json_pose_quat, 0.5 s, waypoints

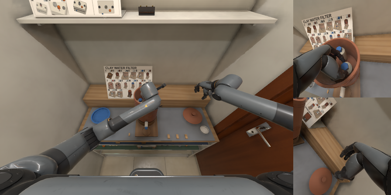R 586 -375 366, 5 -10 -99, 96 27 2, 52, tips 17 12 124, 27 81 125, 6 81 124, -13 41 66. L 562 -33 334, 2 -33 -95, -84 -52 16, 17, tips 17 -23 124, 26 -69 125, 6 -44 75, -13 -40 66. Base. Head 0 50. Camera 127 0 875, 64 0 -77, 0 -100 0
{"right": {"position": [0.586, -0.375, 0.366], "rotation": [0.048, 0.604, 0.795, -0.025], "gripper": 0.052, "thumb": [0.017, 0.012, 0.124], "index": [0.027, 0.081, 0.125], "middle": [0.006, 0.081, 0.124], "ring": [-0.013, 0.041, 0.066]}, "left": {"position": [0.562, -0.033, 0.334], "rotation": [0.142, 0.867, -0.469, 0.086], "gripper": 0.017, "thumb": [0.017, -0.023, 0.124], "index": [0.026, -0.069, 0.125], "middle": [0.006, -0.044, 0.075], "ring": [-0.013, -0.040, 0.066]}, "base": [0.000, 0.000, 0.000], "head": [0.000, 0.873]}

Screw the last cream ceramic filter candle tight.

{"right": {"position": [0.586, -0.375, 0.367], "thumb": [0.017, 0.013, 0.124]}, "left": {"position": [0.563, -0.034, 0.334], "rotation": [0.142, 0.867, -0.470, 0.086], "gripper": 0.009, "thumb": [0.017, -0.026, 0.123], "index": [0.024, -0.061, 0.125], "ring": [-0.013, -0.040, 0.065]}, "head": [0.003, 0.872]}
